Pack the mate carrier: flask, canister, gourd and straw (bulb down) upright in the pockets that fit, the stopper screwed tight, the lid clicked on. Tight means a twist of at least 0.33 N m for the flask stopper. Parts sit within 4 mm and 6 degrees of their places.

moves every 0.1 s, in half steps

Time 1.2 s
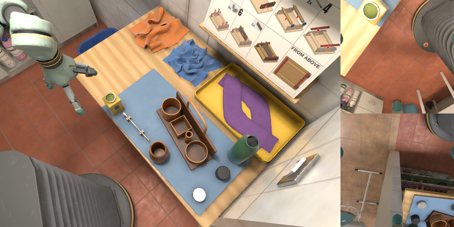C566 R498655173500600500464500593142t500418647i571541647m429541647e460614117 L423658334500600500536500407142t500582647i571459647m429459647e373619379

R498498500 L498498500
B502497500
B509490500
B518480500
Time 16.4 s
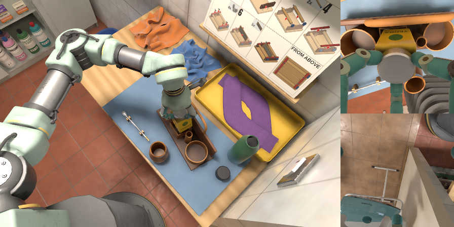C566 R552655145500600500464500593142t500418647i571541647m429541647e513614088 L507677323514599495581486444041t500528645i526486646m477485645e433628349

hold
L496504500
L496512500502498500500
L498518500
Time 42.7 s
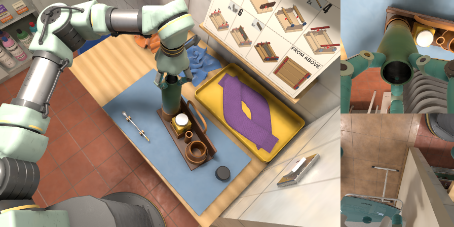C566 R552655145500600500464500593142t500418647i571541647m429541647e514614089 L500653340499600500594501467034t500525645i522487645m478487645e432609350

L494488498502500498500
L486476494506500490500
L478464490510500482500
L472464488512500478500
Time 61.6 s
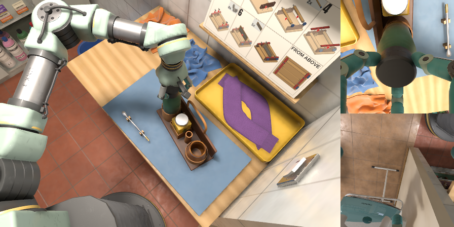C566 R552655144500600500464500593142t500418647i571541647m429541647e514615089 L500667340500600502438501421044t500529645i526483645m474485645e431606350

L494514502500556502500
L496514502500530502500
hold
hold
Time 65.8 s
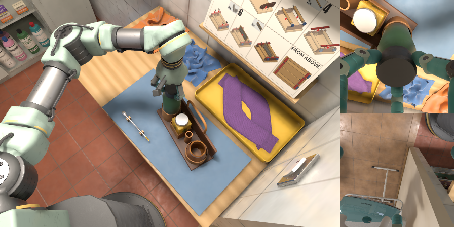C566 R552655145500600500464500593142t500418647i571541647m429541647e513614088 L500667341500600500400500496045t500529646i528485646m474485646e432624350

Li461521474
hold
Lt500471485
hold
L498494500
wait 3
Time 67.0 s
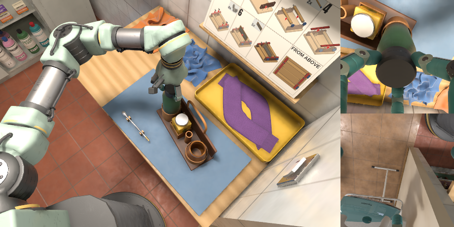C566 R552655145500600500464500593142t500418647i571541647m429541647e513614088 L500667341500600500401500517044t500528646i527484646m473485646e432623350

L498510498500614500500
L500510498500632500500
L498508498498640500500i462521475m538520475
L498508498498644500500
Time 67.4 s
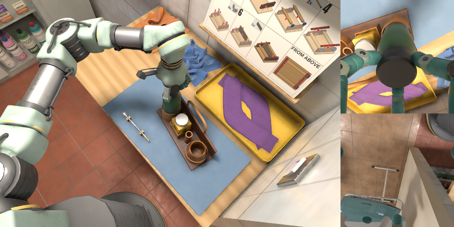C566 R552655145500600500464500593142t500418647i571541647m429541647e514614089 L500667340500600501433499574044t500529645i526484646m473486646e431620350

L498508500498644502500
L498508498500644502500
L496508498500642502500
L496508498498642500500m539519475
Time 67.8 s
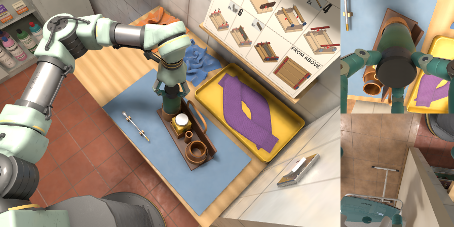C566 R552655145500600500464500593142t500418647i571541647m429541647e514614089 L501668340501600501522499598044t500528645i527484646m473486646e431617350

L496508498498642502500
L496508498498644502500
L496508498500644502500
L496508498500644502500
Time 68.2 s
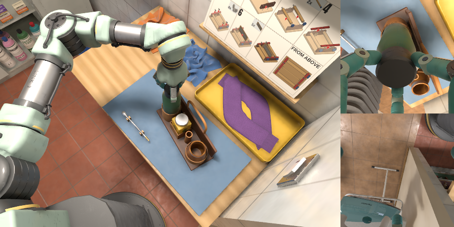C566 R552655145500600500464500593142t500418647i571541647m429541647e514614089 L501668340501600500588499547044t500528645i527484646m473485646e431614350

L494508500500642502500
L494508500500642502500
L496508500500642500500
L496508500500644500500
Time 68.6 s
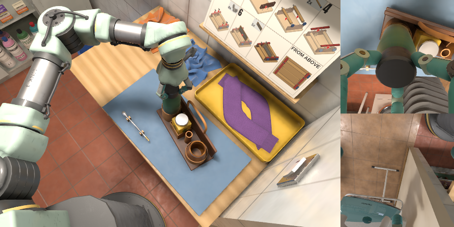C566 R552655145500600500464500593142t500418647i571541647m429541647e514614089 L500668340500600500597500475044t500528645i527484646m473485646e430611350

L496508500500644500500
L496508500500644502500
L496508500502642500500
L496508500502642500500
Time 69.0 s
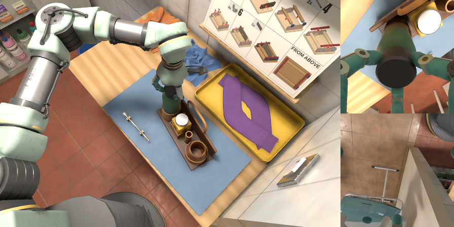C566 R552655145500600500464500593142t500418647i571541647m429541647e514614089 L500668340500600499545500411044t500528645i527484646m473485646e431609350

L496508500500644500500t500472486m539518475
L496508502500642500500
L498508502500634500500
L498508502500618500500
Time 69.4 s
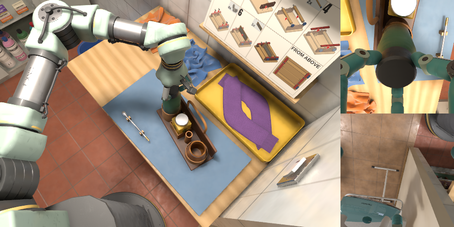C566 R552655145500600500464500593142t500418647i571541647m429541647e514614089 L500668340500600500464500407044t500528645i527485646m473485646e430607350

L498508502500592500500
L498508502500562500500
L498508502500534500500
hold
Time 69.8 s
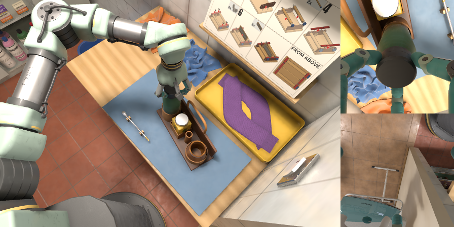C566 R552655145500600500464500593142t500418647i571541647m429541647e514614089 L500668340499600500427500431044t500528645i527485646m473485646e431606350

hold
hold
L500504502t500478490i469516483m531515483
L500498502t500492497i488506496m512505496
L500496502500490498500t500501500i501500500m499500500
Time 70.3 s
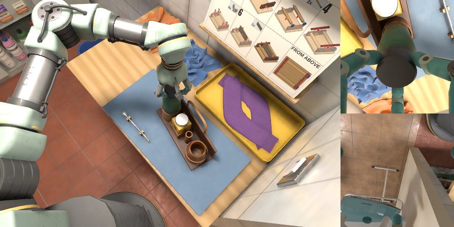C566 R552655145500600500464500593142t500418647i571541647m429541647e514614089 L500668340499600500426500433046t500529645i527484646m472485646e431605350

L498494500500474498500t500502500i502499500m499499500
L498494500500446498500t500502500i502498500m498498500
L496496498498422498500t500503500i502498500m497498500
L496496500498398498500t500510500i507495500m492495500
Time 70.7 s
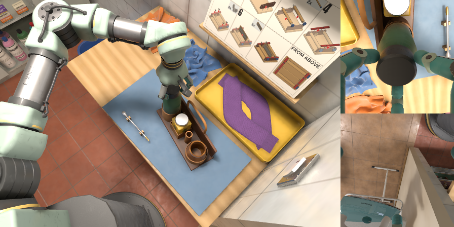C566 R552655145500600500464500593142t500418647i571541647m429541647e514614089 L500667341500600500453500412053t500534646i530483646m470483646e430606350

L498498500500382498500t500512500
L498498500500372500500t500509500
L498498498500370500500t500503500e506506500
L498498498500370500500t500499501
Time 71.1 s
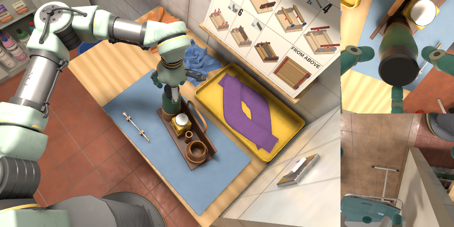C566 R552655145500600500464500593142t500418647i571541647m429541647e513614089 L500667341500600500526500403069t500544646i536479646m464479646e430608350

L496498498500372500500
L496498498500380500500
L498496500500394500500t500497500i497502500m503502500
L498498500500420500500t500488500i490506500m510506500
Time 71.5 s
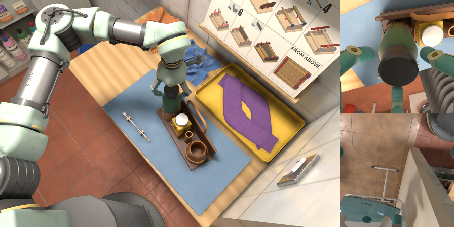C566 R552655145500600500464500593142t500418647i571541647m429541647e513614088 L500667340500600500582500443066t500541647i535480646m465480646e430610350

L498498500500444500500t500488500
L498498498500470500500t500488500i490506500m510506500
Lt500497499i496502499m504502499
Lt500486494i482510492m519511492
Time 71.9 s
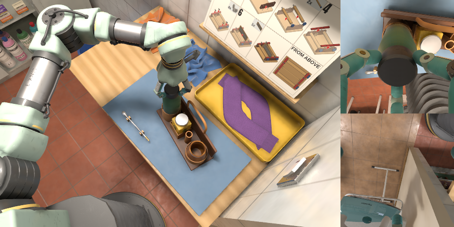C566 R552655145500600500464500593142t500418647i571541647m429541647e513614088 L500667340500600500591500459048t500532647i527484646m472483647e430610350

Lt500474487i469518482m532519481
Lt500469484i463521476m537522475
L498498500500502500500
L496502498500512500500i464520477
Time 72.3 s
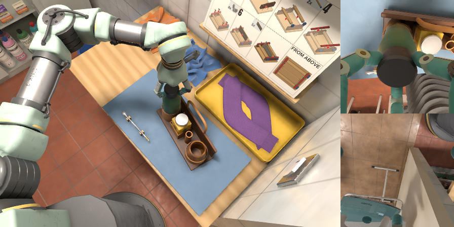C566 R552655145500600500464500593142t500418647i571541647m429541647e513614088 L500668341500600500591500459045t500529645i526485645m473484646e430611350

L496506498500528500500
L494512498500560500500
L496516500500588500500
L498516498500610500500
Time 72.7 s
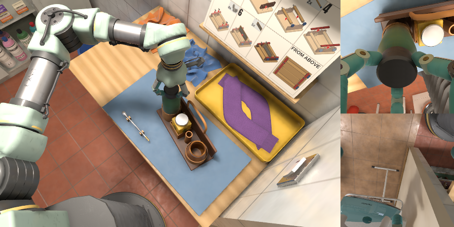C566 R552655144500600500464500593142t500418647i571541647m429541647e513614088 L500668340501600501570500429044t500529645i526485645m473484645e430610350

L500516494502618502500
L502518490502608504500
L504518488504592506500
L502518488502576506500
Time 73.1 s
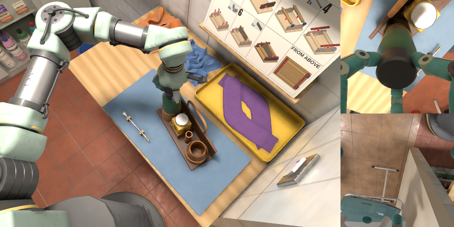C566 R552655145500600500464500593142t500418647i571541647m429541647e514614089 L501668339500600503516503401044t500528644i525483645m472483645e432608350

L502518490502570506500
L500518492500566504500
L498518492498566504500
L498518494498566504500
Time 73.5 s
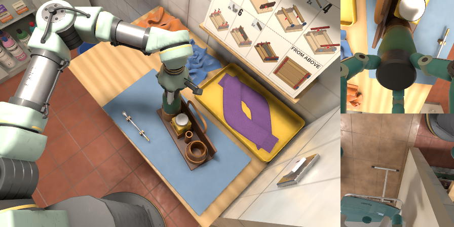C566 R552655145500600500464500593142t500418647i571541647m429541647e514614089 L501668338499600504478504403045t500527644i522480644m469485645e433606349

L498518494496564504500
L498518496496558504500
L498516496496546502500
L498516496498530502500t500474488i474526480
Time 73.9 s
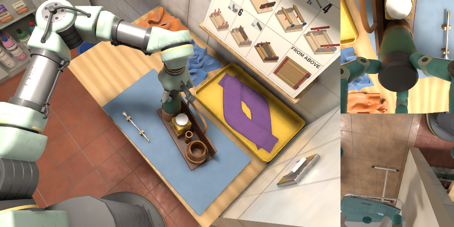C566 R552655145500600500464500593142t500418647i571541647m429541647e514614089 L502669338499600504449503414045t500527644i516478643m464489645e433605349

hold
hold
hold
L490504506494506498500t500480492i478518487m537513485
L484494514490506496500t500493498i493508497m513505498
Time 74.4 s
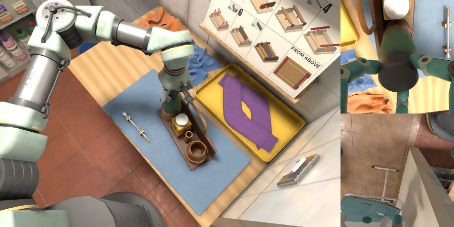C566 R552655145500600500464500593142t500418647i571541647m429541647e514614089 L501668338498600503446502416045t500527644i516478643m464489645e433605349

L484492516490498496500t500501500i500499500m499500500
L488494510494482498500t500501500i501499500m498500500
L494496502498458498500t500502499i502498499m498499499
L496496500500434500500t500503500i503498500m497499500
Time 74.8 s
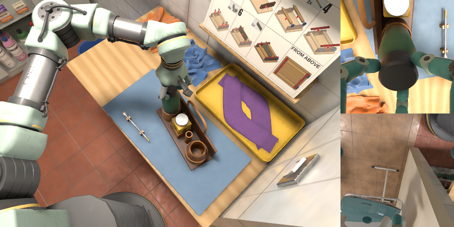C566 R552655145500600500464500593142t500418647i571541647m429541647e513614088 L500668340500600499453499412051t500530644i519477644m462488646e430606350

L496496498500420500500t500510501i513497502m496493501
L498496500500418500500t500501502i511506503m507494501
L498498500500434500500t500496502m514498501
L498498500500454500500t500491501i505505501m513501500
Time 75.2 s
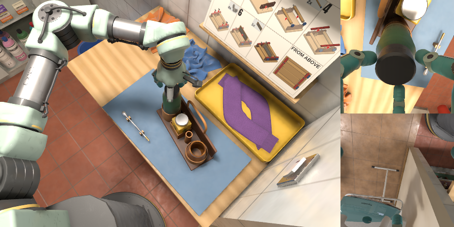C566 R552655145500600500464500593142t500418647i571541647m429541647e513614088 L500668340500600499498499400056t500533646i530480646m466482647e430607350

L498498500500476500500t500496500m511505500
Lt500496498i492505498m506503498
L498498500t500484493i475515490m519511490
Lt500472486i462522479m531518480
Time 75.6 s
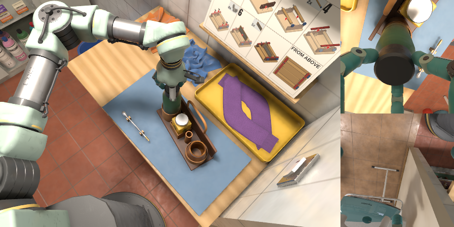C566 R552655145500600500464500593142t500418647i571541647m429541647e513614088 L500668340500600499509499400046t500529646i530483646m474486646e430608350

Lt500470484i461522476m534519477
L498498498t500471485i462522477m533518478
L500502492502512502500
L506508486504524502500
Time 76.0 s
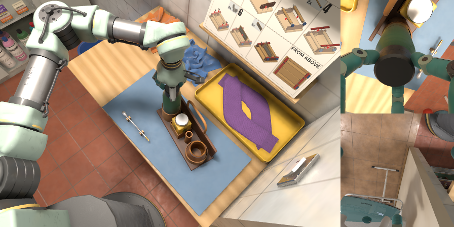C566 R552655145500600500464500593142t500418647i571541647m429541647e513614088 L500668340500600499507499400044t500528645i529483646m475487645e430608350

L508514482506540504500i463523477
L510520482506552506500
L508520486504560506500i466525478m536516478
L504518490500564506500t500474487i467526479m537516479
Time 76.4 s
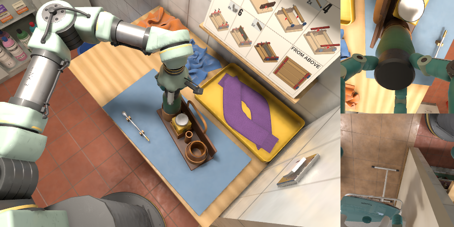C566 R551655145501600500464500593142t500418647i571541647m429541647e514614089 L501668338498600504481503402044t500525644i521476644m468490644e433606349

L502518494498566504500
L500518496498564504500
L498516498498556502500
L496516498498546502500
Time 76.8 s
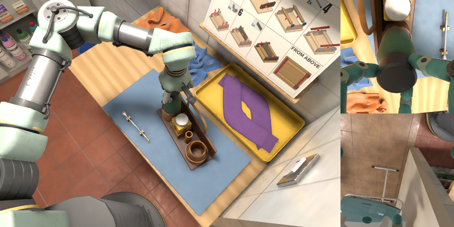C566 R552655145500600500464500593142t500418647i571541647m429541647e514614089 L502669337497600504448502415046t500525643i512473642m463496644e435605349

L496514500498530500500
hold
hold
hold
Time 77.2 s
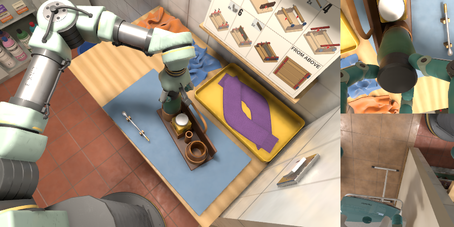C566 R552655145500600500464500593142t500418647i571541647m429541647e514614089 L502669337497600504439501421046t500525643i512472642m463497643e434605349

L500516496500510500500
L502518492500518500500
L502518490502528500500
L504520490502536500500
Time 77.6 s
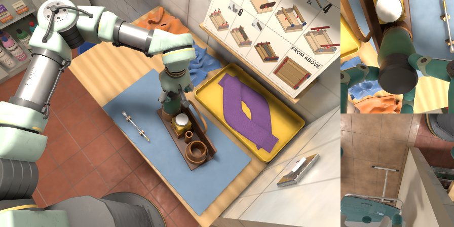C566 R551655145500600500464500593142t500418647i571541647m429541647e514614089 L502669337497600505432501427046t500525643i508471641m461500643e435605349

L502518492500542500500i483533483m547506480
L502518494500544500500
L502518496500542500500
L502518496500538500500
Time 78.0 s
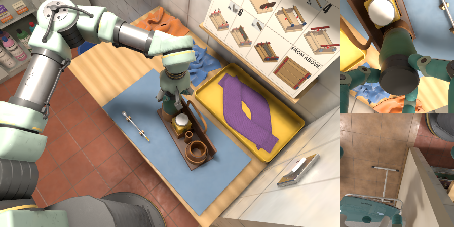C566 R551655145500600500464500593142t500418647i571541647m429541647e514614089 L502669336497600506418501443047t500524643i505471640m460502642e435604348

hold
L502516498498516498500
hold
L502516498500508498500
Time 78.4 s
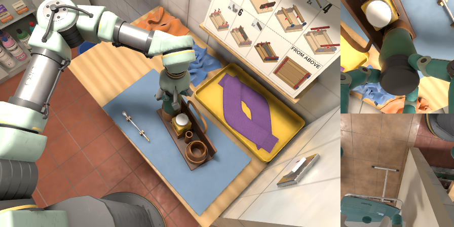C566 R551655145500600500464500593142t500418647i571541647m429541647e514614089 L502669336497600505414500449047t500525643i505472640m460503642e435604348

hold
hold
L494504514494494494500t500481492i488525488m540505485
L488490528488484490500t500494498i495507497m513503498
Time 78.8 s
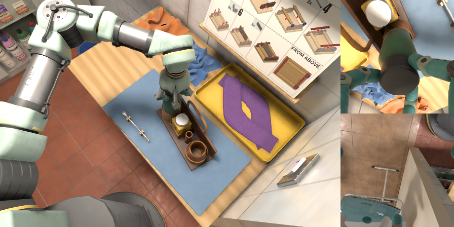C566 R552655145500600500464500593142t500418647i571541647m429541647e514614089 L502669336497600505414500448047t500525643i505471640m460502642e435604348

L486476530488484492500t500501500i501500500m499500500
L488458516494490494500i499500499
L488432496504492500500t500500499i500499499m499501499
L482420478514488508500i499500499e512448488
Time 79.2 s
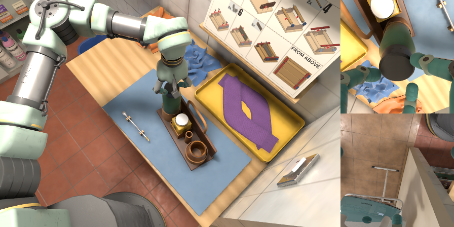C566 R552655145500600500464500593142t500418647i571541647m429541647e513614088 L500662340499600501420500441050t500527643i507470640m459502643e430603349

L470440456524478518500t500504501i509500502m499494502
L459480440534468526500t500503502i512503504m506493502
L451528429542460530500t500503503i514507505m510490503
L449560423548458531500i511514504m512485502
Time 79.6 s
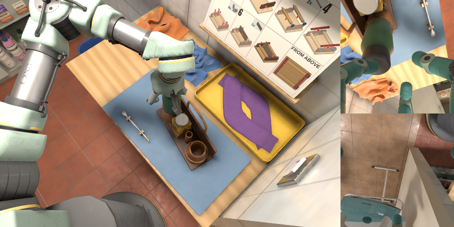C566 R552655145500600500464500593142t500418647i571541647m429541647e514614089 L493659330483597520432503426049t500530645i520475645m465493645e436595346

L445584421552458529500t500499502m510490502
L445594423554458525500t500497501i501509501m508495501
L447606431552462519500t500496500
L453616439548468515500t500495500i497503500m505502500
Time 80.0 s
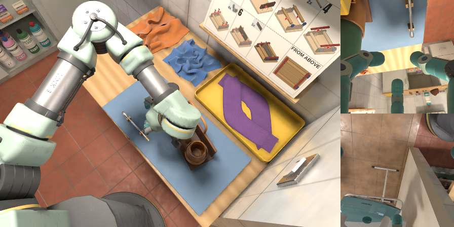C566 R552655145500600500464500593142t500418647i571541647m429541647e514614089 L483676318462582543450520416040t500527646i523486646m474485647e457599340

L461624450538476512500t500495500i497502500m505502500
L472626462528484508500i497502500m505503500
L480622476518490504500t500497499i497502499m504502499e552610467
L486614486510494502500t500489495i486508493m514508493
